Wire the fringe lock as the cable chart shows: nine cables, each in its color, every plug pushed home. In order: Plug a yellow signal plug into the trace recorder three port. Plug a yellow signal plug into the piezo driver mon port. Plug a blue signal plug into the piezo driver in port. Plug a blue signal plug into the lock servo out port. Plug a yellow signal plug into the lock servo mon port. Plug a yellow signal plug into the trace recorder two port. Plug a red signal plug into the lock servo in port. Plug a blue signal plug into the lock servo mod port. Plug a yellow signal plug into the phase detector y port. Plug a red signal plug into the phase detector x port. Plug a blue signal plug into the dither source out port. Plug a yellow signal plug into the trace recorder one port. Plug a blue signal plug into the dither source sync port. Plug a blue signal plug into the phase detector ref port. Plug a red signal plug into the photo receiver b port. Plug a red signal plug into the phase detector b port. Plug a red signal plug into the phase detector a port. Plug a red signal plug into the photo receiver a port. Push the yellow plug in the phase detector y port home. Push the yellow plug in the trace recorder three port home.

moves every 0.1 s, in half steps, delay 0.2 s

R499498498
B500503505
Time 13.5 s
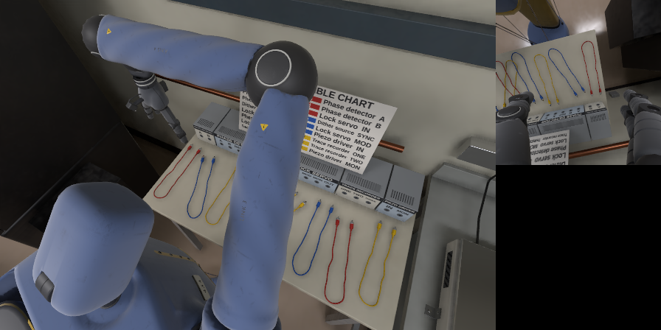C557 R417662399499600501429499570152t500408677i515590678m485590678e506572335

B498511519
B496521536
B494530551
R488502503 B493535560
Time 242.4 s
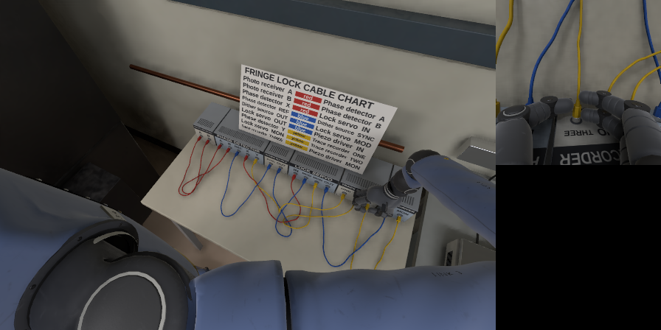C557 R598743347485599508411483542008t500481659i515509660m485515659e600593253

Rt500504498i500497498m500498499
Rt500511495i500493495m500493497
Rt500516491i500489492m500489494
Rt500517491i500487492m500488494
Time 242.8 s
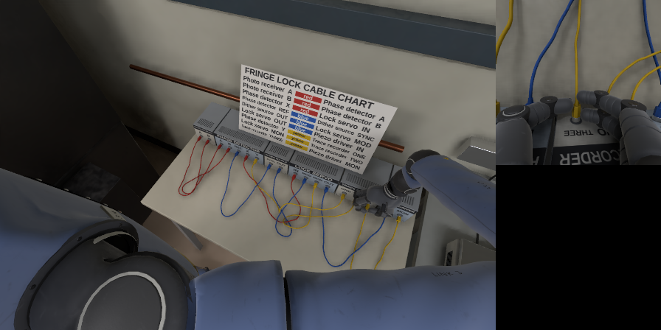C557 R598743347485599507411483542006t500481658i515507661m485514660e600593253

hold
Rm500488494
hold
Rm500487494
R496496501
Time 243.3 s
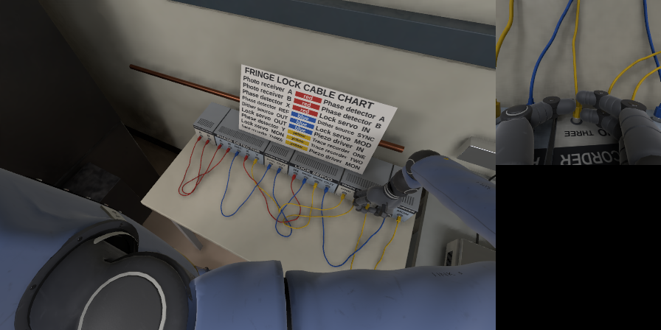C557 R598743347485599507411483542002t500485658i515506660m485513659e600593253

R498496504
R500496507
R502496511
R506496516
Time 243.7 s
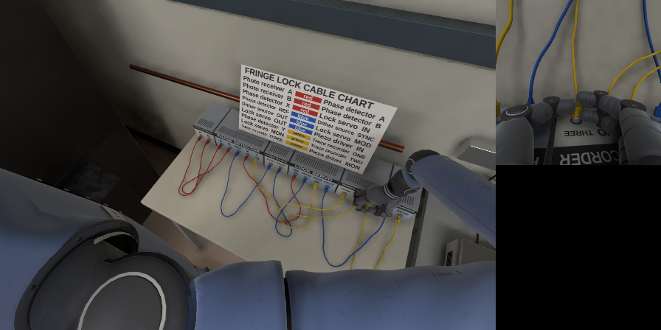C557 R598743347485599507411483542002t500485658i515506660m485513659e600593253

R507496517
hold
hold
R502496511t500513492i500489493m500489494
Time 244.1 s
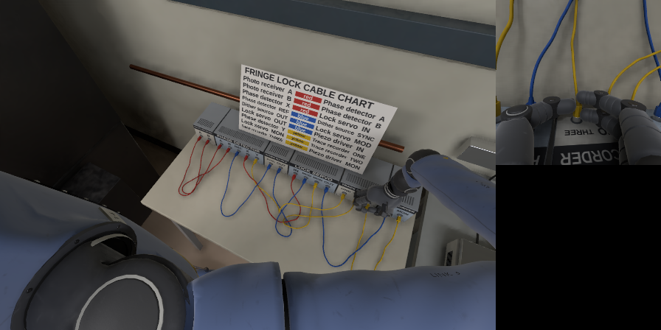C557 R599743347485599507411483542002t500485657i515506660m485513660e600593254

R499494506t500506497i500498497m500495497
R498494504t500498500i500509499m500503499
R498490504t500495501i500512500m500505500
R498478501t500495501i500512500m500505500
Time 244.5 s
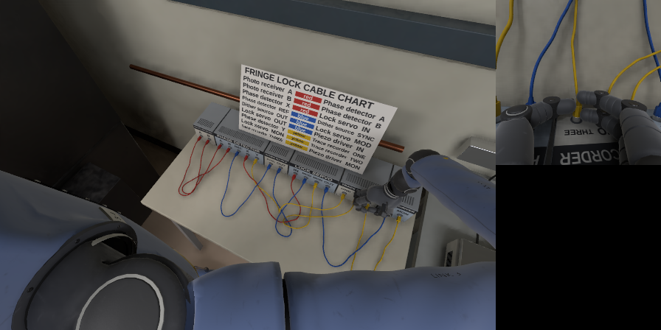C557 R598743347485599507411483542003t500485657i515507660m485514660e600593254

R493468490t500496501i500508501m500504501
R489450476t500498501i500502501
R480438463t500497500i500503500m500504500e500474454
R472428451497502495500t500494500i500505500m500506500
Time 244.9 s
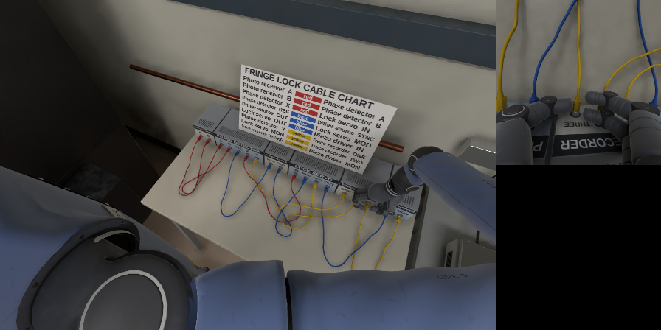C557 R598738347485599508411483542017t500480658i515520660m485519660e600592252

R464422442492504488500t500497500i500503500m500503500
R459416436492504488500t500492500i500508500m500508500
R459414436493504490500t500497500i500503500m500503500
R463422438493504490500t500491501i500509500m500509500
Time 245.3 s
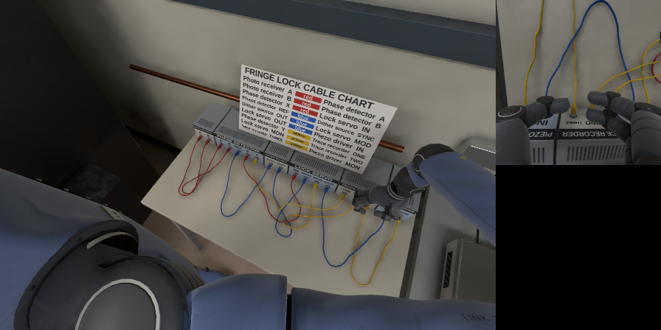C557 R592723336491599506411489544025t500475658i515523660m485523660e600586238

R468432445493504493500t500498500i500502500m500502500e491486453
R474446457494502494500t500493500i500507500m500507500e493490464
R480460470495500496500e494494477
R488480482
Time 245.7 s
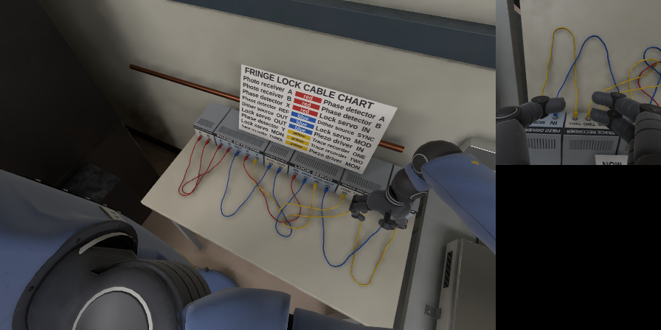C557 R586707323498600503412497547039t500468659i515530660m485530660e597582222

R494492494
hold
hold
R497496499
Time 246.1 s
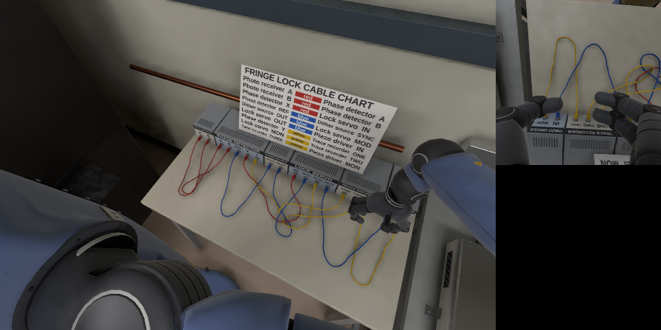C557 R584704320499600501411499547047t500464659i515534660m485534660e596581219

hold
hold
R494494499
hold
hold
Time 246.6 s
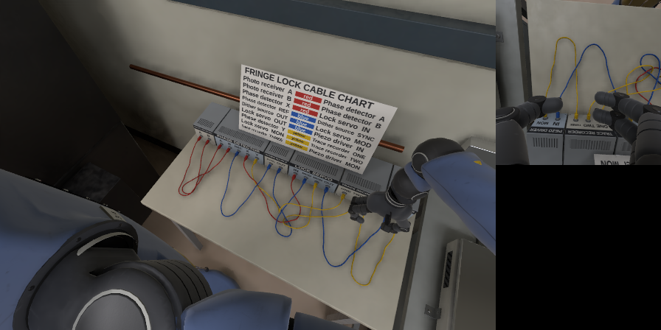C557 R584704320499600501411499547048t500464659i515535660m485534660e597581219

hold
hold
hold
hold
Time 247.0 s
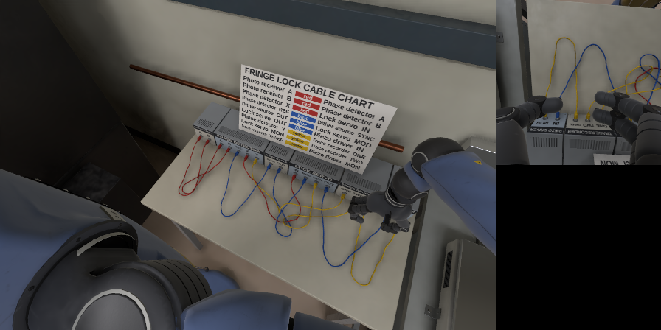C557 R584703320499600501411499547048t500464659i515535660m485534660e596581219

hold
hold
hold
hold
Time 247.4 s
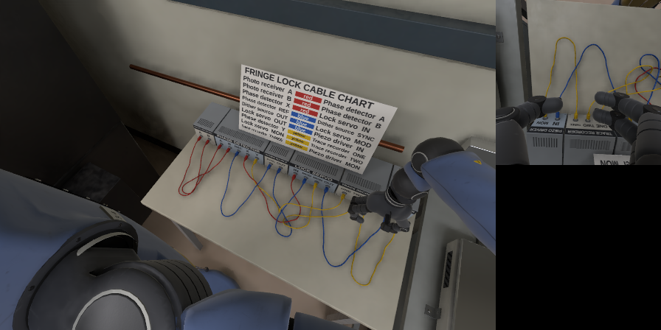C557 R584703320499600501411499547048t500464659i515535660m485534660e597581219

done
